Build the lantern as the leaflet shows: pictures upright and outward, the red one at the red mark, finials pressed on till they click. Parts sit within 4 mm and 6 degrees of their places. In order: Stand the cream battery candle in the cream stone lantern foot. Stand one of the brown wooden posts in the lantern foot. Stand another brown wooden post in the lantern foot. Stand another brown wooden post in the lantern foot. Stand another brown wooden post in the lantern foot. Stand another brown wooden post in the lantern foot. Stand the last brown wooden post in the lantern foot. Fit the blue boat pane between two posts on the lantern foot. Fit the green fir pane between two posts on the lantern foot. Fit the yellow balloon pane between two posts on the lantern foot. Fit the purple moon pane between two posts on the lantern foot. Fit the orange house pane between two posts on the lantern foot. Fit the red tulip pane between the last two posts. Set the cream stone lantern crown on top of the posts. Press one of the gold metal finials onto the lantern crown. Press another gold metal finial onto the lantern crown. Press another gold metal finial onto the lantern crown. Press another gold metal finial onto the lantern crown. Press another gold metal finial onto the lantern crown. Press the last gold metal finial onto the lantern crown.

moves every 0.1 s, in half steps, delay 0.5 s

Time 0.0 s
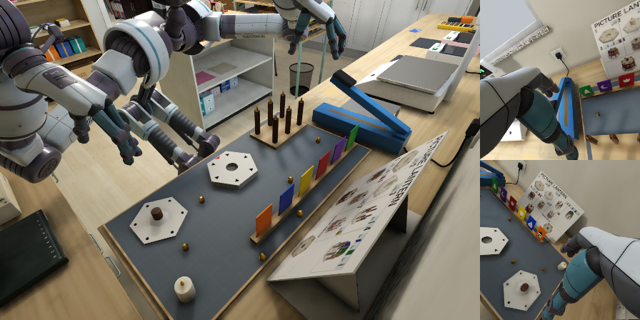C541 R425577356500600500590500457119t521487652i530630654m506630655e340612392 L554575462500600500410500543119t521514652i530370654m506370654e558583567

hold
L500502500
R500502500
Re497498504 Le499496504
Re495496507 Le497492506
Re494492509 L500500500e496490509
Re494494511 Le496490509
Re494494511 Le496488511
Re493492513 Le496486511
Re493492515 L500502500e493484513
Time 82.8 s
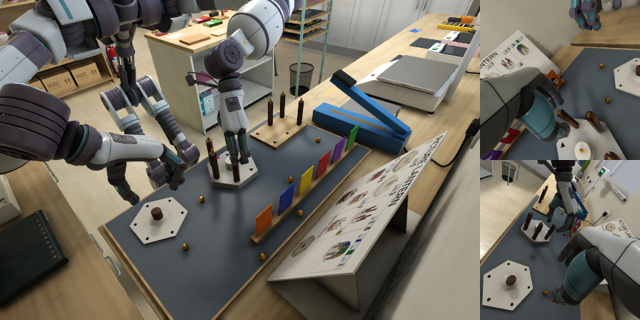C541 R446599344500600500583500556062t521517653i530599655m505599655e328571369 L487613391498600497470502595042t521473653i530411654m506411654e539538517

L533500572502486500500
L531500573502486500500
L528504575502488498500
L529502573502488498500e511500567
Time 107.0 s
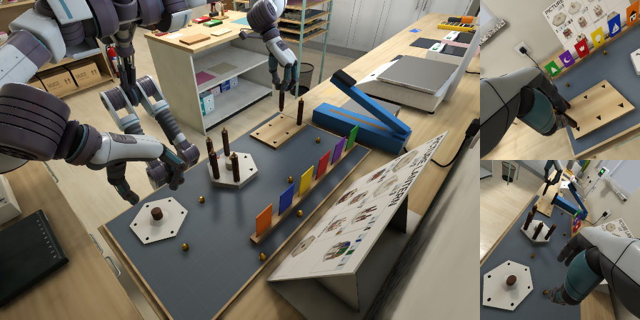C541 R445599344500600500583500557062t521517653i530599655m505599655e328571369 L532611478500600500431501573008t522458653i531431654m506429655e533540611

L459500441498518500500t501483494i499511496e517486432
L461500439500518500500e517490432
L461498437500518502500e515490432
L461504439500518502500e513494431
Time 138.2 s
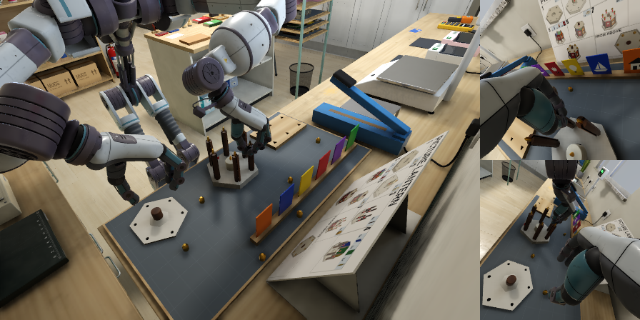C541 R445599344500600500583500556062t521517653i530599655m505599655e327570369 L499622400498600504400498507004t521460654i530443650m505427654e530544497

Lt500509500i500479504m501489500
Lt500509500i500479504m501488501
Lt500508500i499484502m501491500
Lt500505500m500496500
Lm500499500
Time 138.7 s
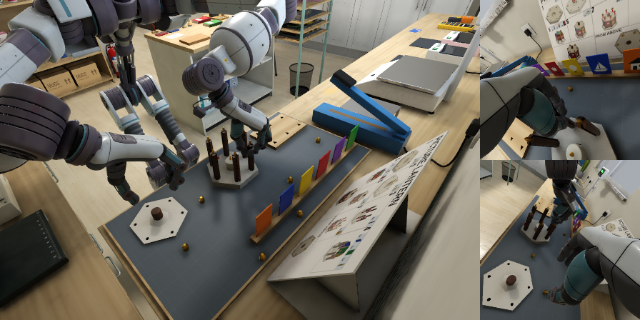C541 R445599344500600500583500556062t521517653i530599655m505599655e327570369 L499622400498600504400498507009t521461653i530439650m504424654e530544497

Li500498500
hold
hold
hold
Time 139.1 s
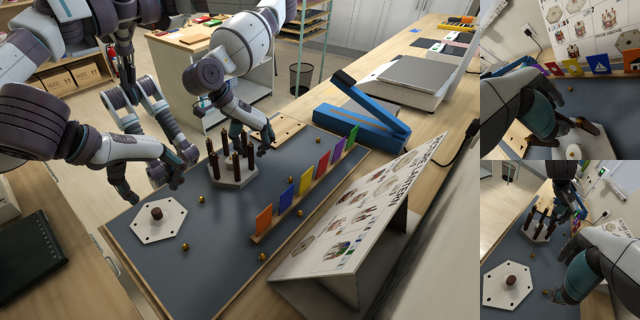C541 R445599344500600500583500556062t521517653i530599655m505599655e327570369 L499622400498600504400498507039t521472653i530414654m506411654e530544497

L500498500
L500490502
L500468502
L498446500
L501434496500502500500e501462504
L504438489500506500500e501462504
L516454472500514500500e500470502
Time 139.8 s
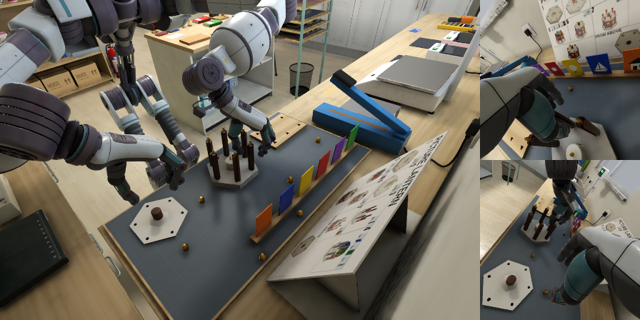C541 R445599344500600500583500556062t521517653i530599655m505599655e327570369 L499622400498600504400498507043t521474653i530411654m505410654e530544497

L525478458500524500500e500486500
L533492443498530500500e498492498
L535500436498534500500e498498498
L536500432496534501500e497500495
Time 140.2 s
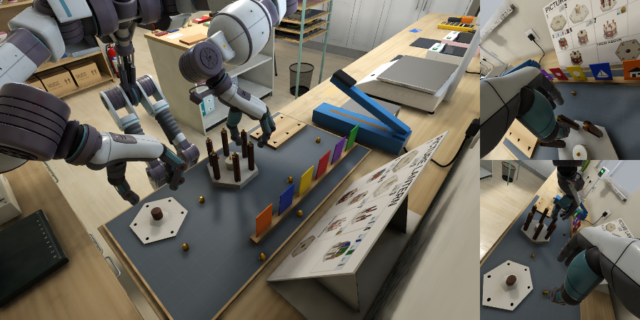C541 R445599344500600500583500556062t521517653i530599655m505599655e327570369 L500610400498600503400498509043t521474653i530411654m505410654e530538498

L535504434496534501500e498504498
L535504434496536501500e497508493
L536504432496536499500e495510493
L536504430496536499500e494512489
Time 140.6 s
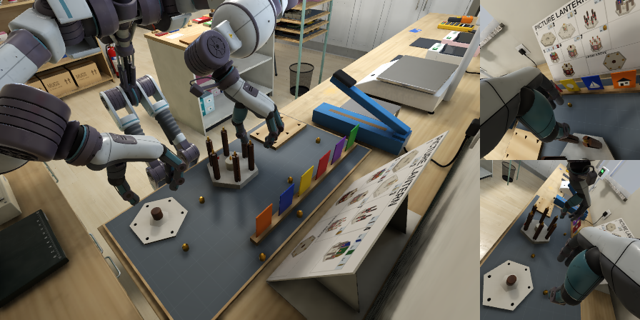C541 R446599344500600500583500556062t521517653i530599655m505599655e327571369 L505607389499600504404498527043t521474653i530411654m505410654e529535498

L536504430494534499500e492514486
L531512437496532501500e494520489
L527514444494528501500e494518489
L519534465496520499500
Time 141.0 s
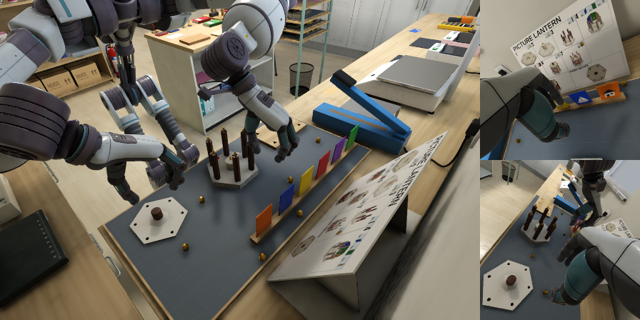C541 R445599344500600500583500556062t521517653i530599655m505599655e327570369 L511607377499600503412498547043t521474653i530411654m505410654e529536496

L512548482496512499500
L505548493
L502536498
L500518500
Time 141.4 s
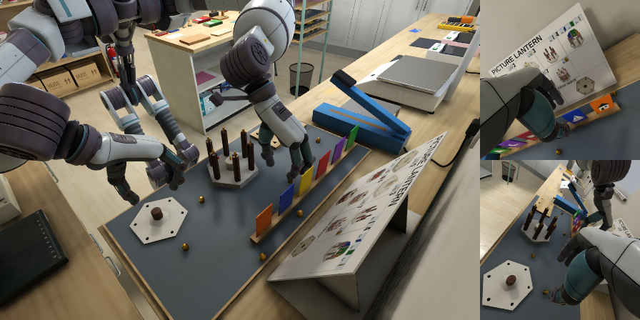C541 R445599344500600500583500556062t521517653i530599655m505599655e327570369 L519609363499600502426498567043t521474653i530411654m505410654e526539492

hold
hold
hold
hold
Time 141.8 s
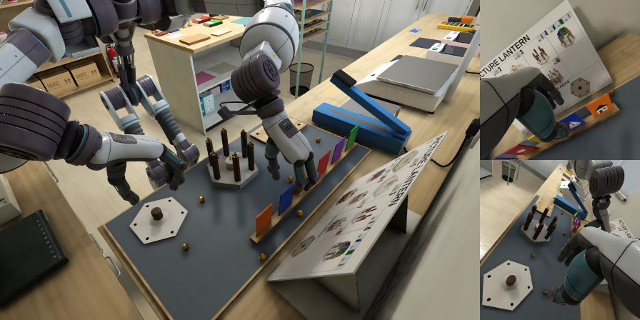C541 R446599344500600500583500556062t521517653i530599655m505599655e327570369 L520617360500600501430499571043t521474653i530411654m505410654e526545491

L500504500t501496500i500502500m500503500
L502506500t501495500i500504500m500505500
L502512500t500495500m500505500
L502516502t500497500i500504500m500504500
L502522502t500495499m500502500
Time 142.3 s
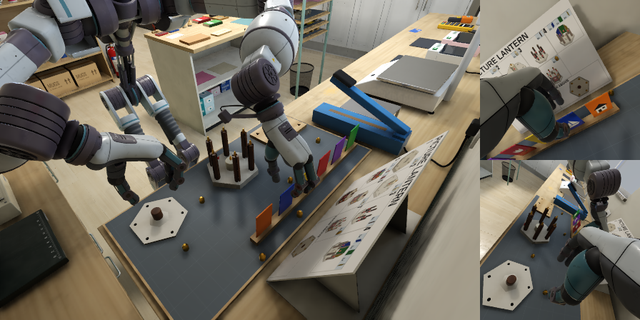C541 R445599344500600500583500556062t521517653i530599655m505599655e327570369 L520618360500600500430500571043t521474653i530411654m505410654e526545492

L502524502t500500501i500500501e498506500
L502522500t500499500i500501500m500501500
L500518500t500501500i500501500m501500500
L500516502
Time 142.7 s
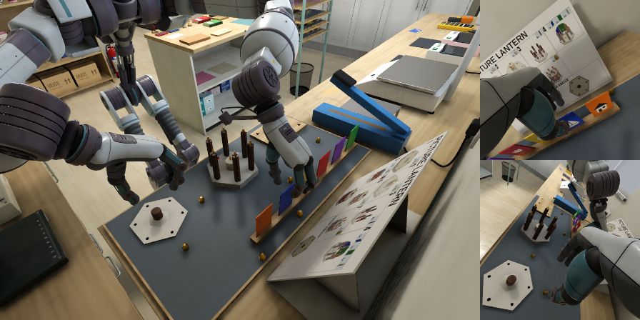C541 R445599344500600500583500556062t521517653i530599655m505599655e327570369 L521619360500600500430500571033t521469653i530415654m505415654e526546492

L500510502
L502504500m499500500
Lm499500500
hold
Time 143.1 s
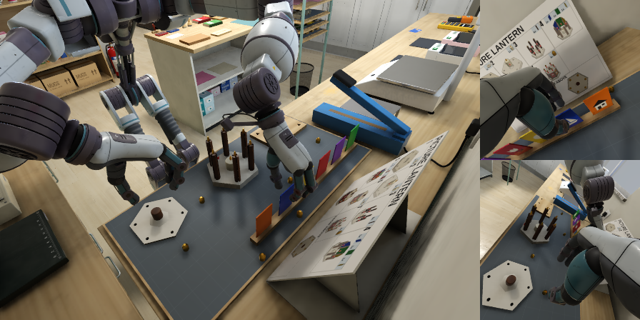C541 R446599344500600500583500556062t521517653i530599655m505599655e327570369 L521624361500600500430500571030t521467653i530416655m506417654e526547492

hold
Lt500497500i500504500m500503500
Lt500496500i500505500m500505500
Lt500496500i500505500m500505500
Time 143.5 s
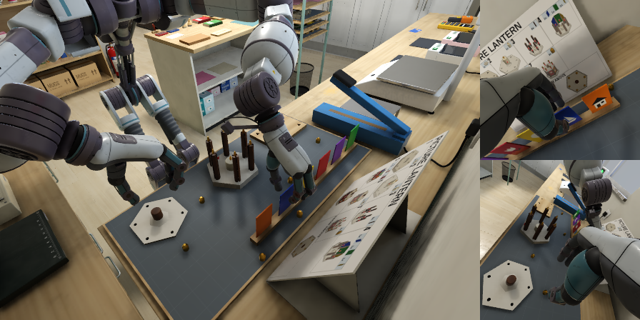C541 R445599344500600500583500556062t521517653i530599655m505599655e327570369 L521626361500600500430500571030t521467653i530417655m506417654e526549492

Lt500496500i500505500m500505500
Lt500497500i500505500m500505500
Lt500496500i500505500m500505500
Lt500496500i500506500m500505500
Lt500496500i500506500m500505500
Lt500496500i500506500m500505500
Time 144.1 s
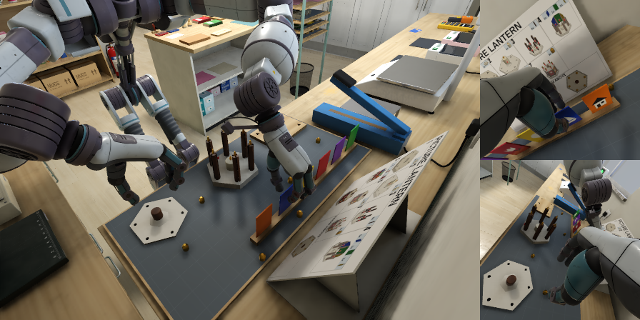C541 R445599344500600500583500556062t521517653i530599655m505599655e327570369 L521626361500600500430500571022t522464653i530422655m506421654e526549492

Lt499496500i500506500m500505500
Lt499496500m500505500
Lt500496500
Lt501493498i500506498m500502499
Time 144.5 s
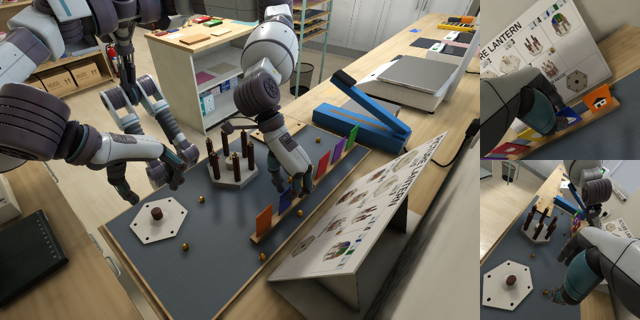C541 R445599344500600500583500556062t521517653i530599655m505599655e327570369 L521626361500600500430500571011t522459653i530428655m506427655e526549492

Lt502486495i499511495m501504497
Lt502480492i499515493m501506496
hold
Lt502480493i500515494m500506497
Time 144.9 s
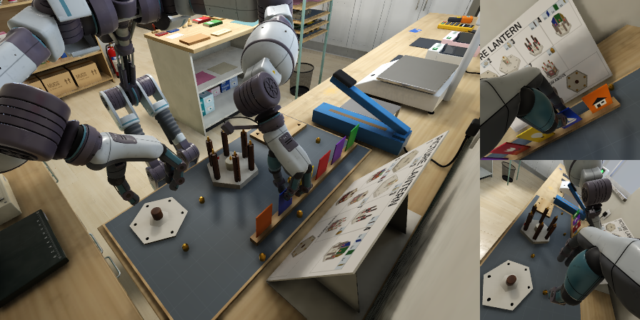C541 R445599344500600500583500556062t521517653i530599655m505599655e327570369 L521626361500600500430500571001t521455653i530434655m505434655e526549492

hold
hold
hold
hold
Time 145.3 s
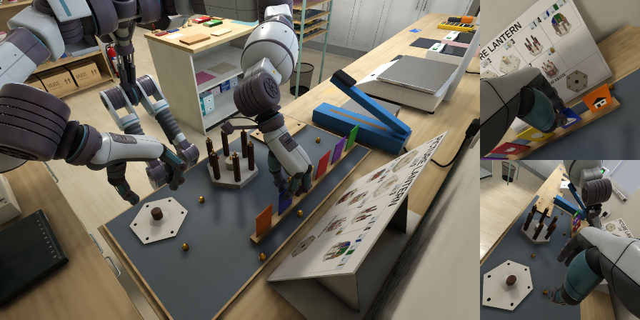C541 R445599344500600500583500556062t521517653i530599655m505599655e327570369 L521626361500600500430500571000t521453653i529436654m506435654e526549492

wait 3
L500490500
L500476500
L500456500500502500500
L499442504500504500500e508466510
L496440511500514500500e514464521
L492450519500522500500e520472532
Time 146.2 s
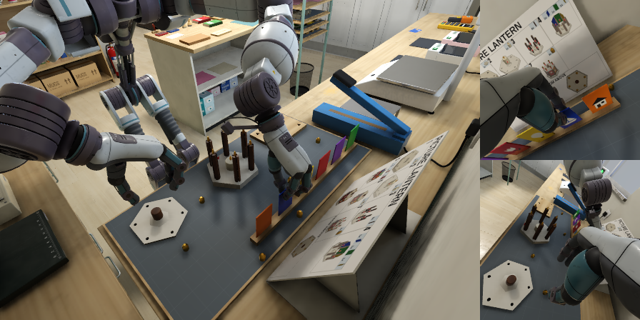C541 R445599344500600500583500556062t521517653i530599655m505599655e327570369 L521625361500600500430500571000t522453653i531436655m506435654e526549492

L491458525500530500500e523478541
L488466528502534502500e524484543
L486464528500538502500e524486545
L486468530500538502500e524490545
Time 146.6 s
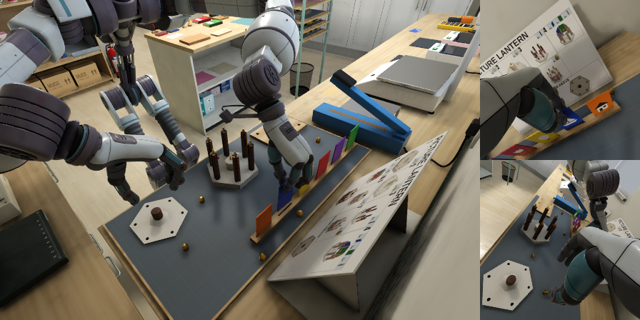C541 R445599344500600500583500556062t521517653i530599655m505599655e327570369 L521617361500600500431500572000t522454653i531436655m505435654e527545493

L486464528500538502500
L484468528502538502500
L487466526500538500500
L487468526500538502500
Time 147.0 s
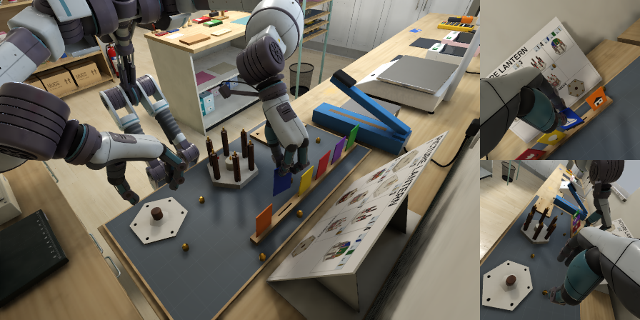C541 R445599344500600500583500557062t521517653i530599655m505599655e327570369 L518608367500600500451500587000t522454653i531436655m505435654e532540502

L488468528500536502500t503479492e512492531
L486468528502538502500
L486466530502538500500
L486468530502538502500
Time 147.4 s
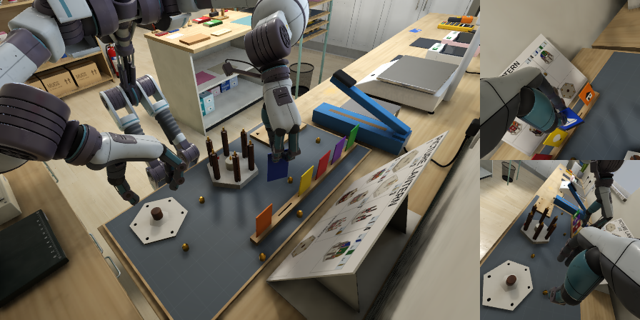C541 R445599344500600500583500556062t521517653i530599655m505599655e327570369 L515601372501600500475500597000t522454653i531436655m505435654e536538510

L488468530502538502500
L488470528502538502500
L486478530500538502500e505506515
L486488532500536502500
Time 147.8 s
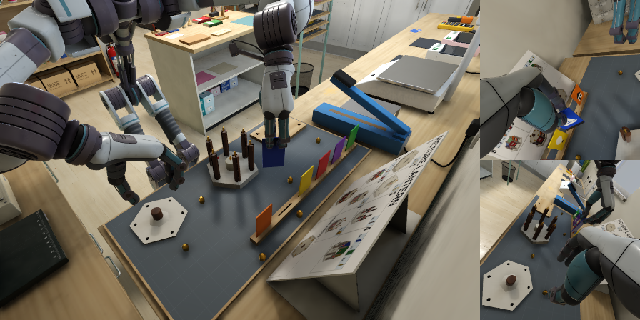C541 R445599344500600500583500556062t521517653i530599655m505599655e327570369 L513594378501600500501500600000t522453653i531436655m505435654e538537516

L485494536502536500500
L483500537502538500500
L483502535502538502500
L483504537502538502500
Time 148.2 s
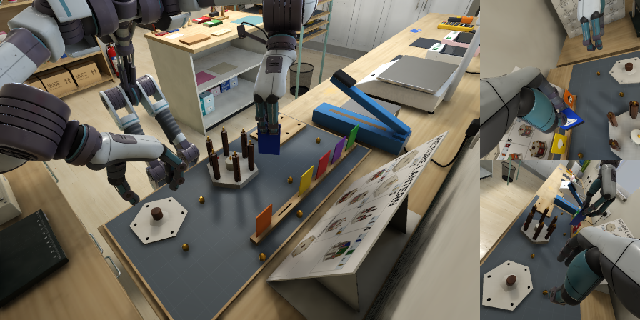C541 R445599344500600500583500556062t521517653i530599655m505599655e327570369 L510589384501600500527500596000t522453653i531436655m505435654e540538520

L484502538502538500500e503514507
L484502538502538500500e501510504
L483502535502538500500
L483502535502538502500
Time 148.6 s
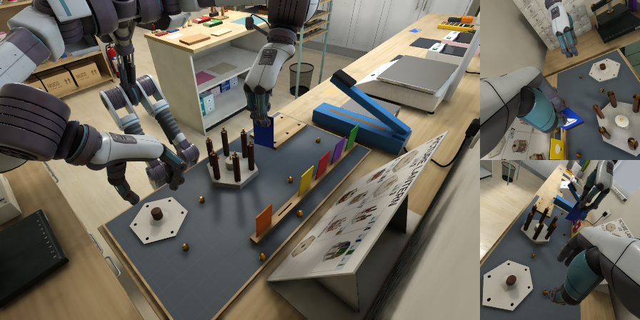C541 R445599344500600500583500556062t521517653i530599655m505599655e327570369 L506588391501600499551500586000t522453653i531436655m505435654e541542523

L483502535504538501500
L483502535504536501500
L481500535502538500500
L481502537502538500500e501506496
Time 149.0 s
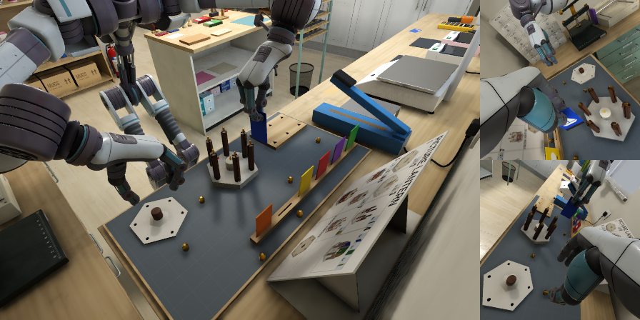C541 R446599344500600500583500556062t521517653i530599655m505599655e327570369 L503588399501600499571500570000t522453653i531436655m505435654e541544525

L481504533502534500500e499502494
L484510528502528500500
L489510516502520500500
L494516511502512500500
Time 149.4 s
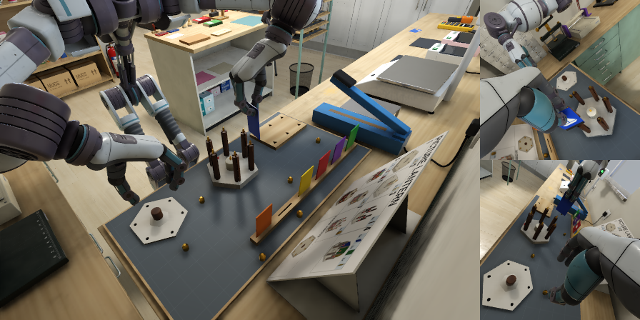C541 R446599344500600500583500556062t521517653i530599655m505599655e327570369 L500588405500600499585500553000t522453653i531436655m505435654e541547525

hold
L500504502502502500500
hold
L500500500
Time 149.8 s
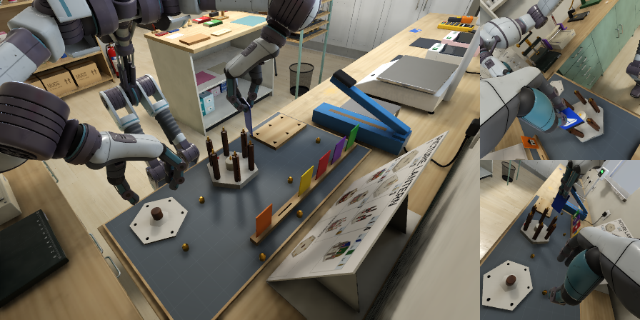C541 R445598344500600500583500556062t521517653i530599655m505599655e327570369 L497589411500600499595500532000t522453653i531436655m505435654e541548525

hold
L500500498500498502500
L498500498500496502500
L499502496499494504500
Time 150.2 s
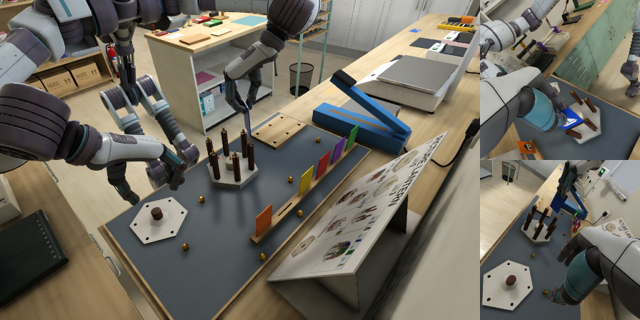C541 R445599344500600500583500556062t521517653i530599655m505599655e327570369 L496591412500600500596500529000t522453653i531436655m505435654e541549524

L499500496499494504500
L499502496499494504500
L500504498
L500508500
L500508500498500500500
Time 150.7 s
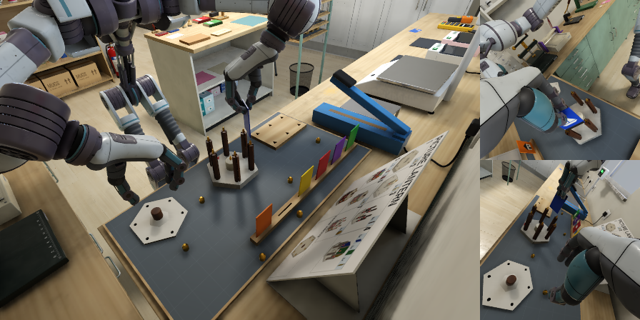C541 R445599344500600500583500556062t521517653i530599655m505599655e327570369 L496591412499600500595501530000t522453653i531436655m505435654e541550524

L500508500t504479492i497516493
L500508500
L500508500i499515494
L498508500
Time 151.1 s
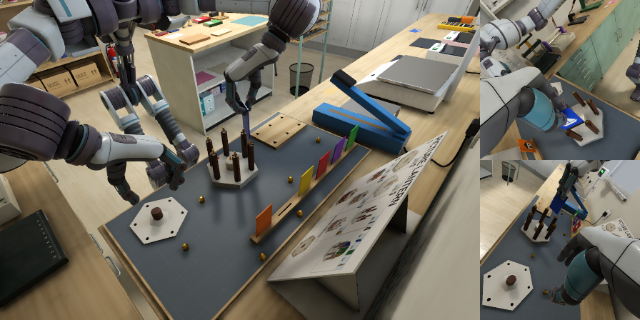C541 R445599344500600500583500556062t521517653i530599655m505599655e327570369 L496592411497600500594503533000t522453653i531436655m505435654e541551525

L498508500
L500510500
L500508500
hold
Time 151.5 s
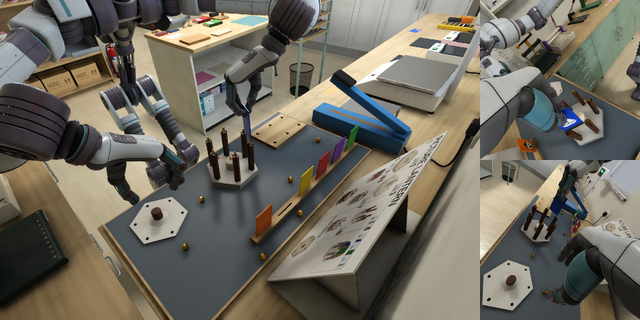C541 R445599344500600500583500556062t521517653i530599655m505599655e327570369 L496593411497600499594503533000t521453653i528436655m505435654e541552526

hold
hold
hold
L500500500502502502500
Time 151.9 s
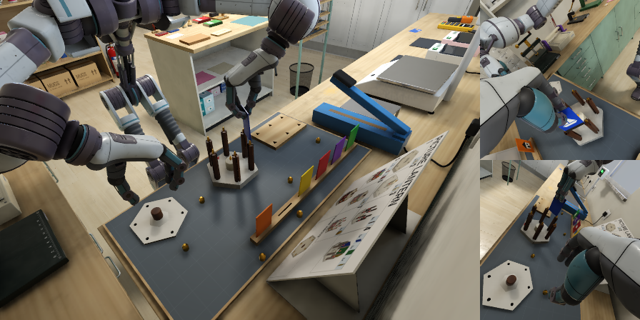C541 R445599344500600500583500556062t521517653i530599655m505599655e327570369 L496595411497600499594503533000t522453653i531436655m505435654e541553526

L502498500501504504500
L502500500501504504500
L502500502502502502500
L500500502
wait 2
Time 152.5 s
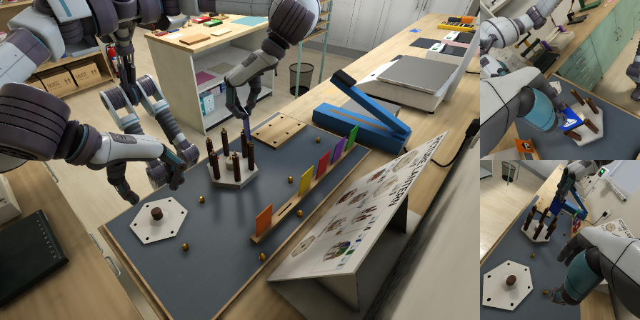C541 R445599344500600500583500556062t521517653i530599655m505599655e327570369 L496595411496600499594504533000t522453653i531436655m505435654e541553525

hold
hold
Le502494500
L500500500500500502500
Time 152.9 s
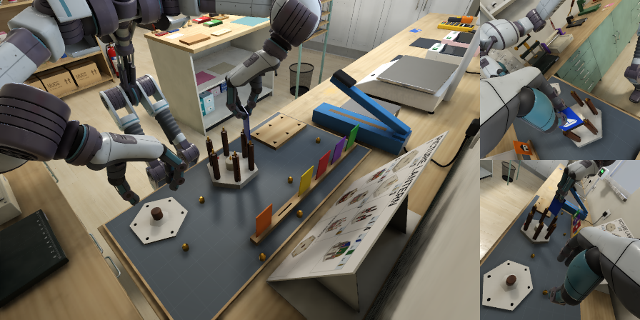C541 R445599344500600500583500556062t521517653i530599655m505599655e327570369 L496595411495600500595505531000t522453653i531436655m505435654e541554525

L500500500499500504500
hold
L502500500i498516493m501506498
L502502500
L500504500
hold
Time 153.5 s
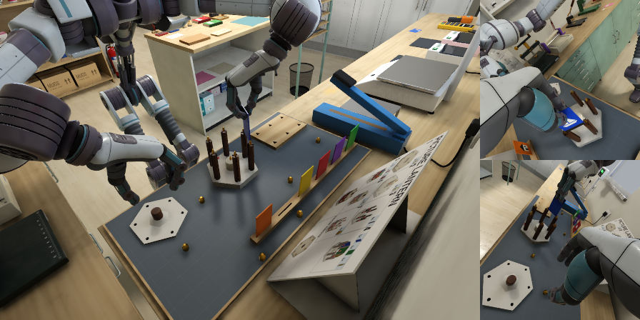C541 R445599344500600500583500556062t521517653i530599655m505599655e327571369 L496595411494600500595506531000t522453653i531436655m505435654e541554525

L498504498
L500504498
L500508500
L500500500
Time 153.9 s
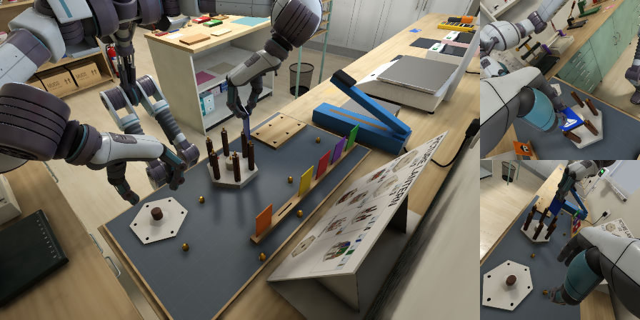C541 R445599344500600500583500556062t521517653i530599655m505599655e327571369 L496595411493600500595507531000t522453653i529436655m506435655e541554525

hold
hold
hold
hold
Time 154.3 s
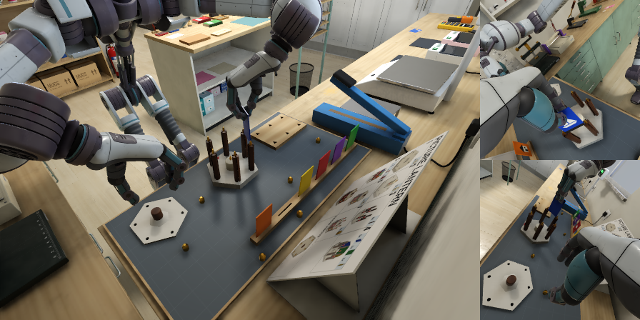C541 R445599344500600500583500556062t521517653i530599655m505599655e327571369 L496595411493600500595507531000t522453653i529436655m506435654e541554525

hold
hold
L500498500
L502498500
